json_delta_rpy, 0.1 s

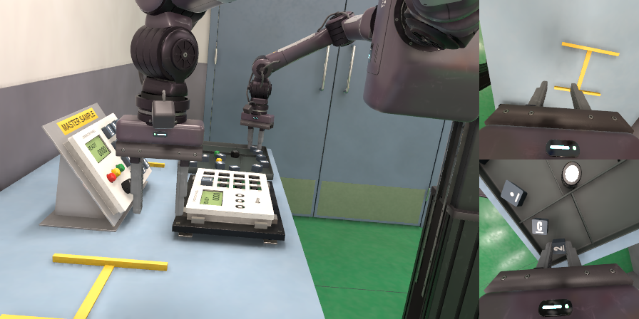R 420 -541 25, 0 0 -100, 97 -23 0, 25. L 445 382 151, 0 0 -100, 97 26 0, 46. Base. Camera 263 893 378, 14 -95 -27, -98 -17 9

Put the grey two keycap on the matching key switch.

{"right": {"position": {"x": 0.2, "y": -0.4, "z": 4.8}, "grip": 0.00}}
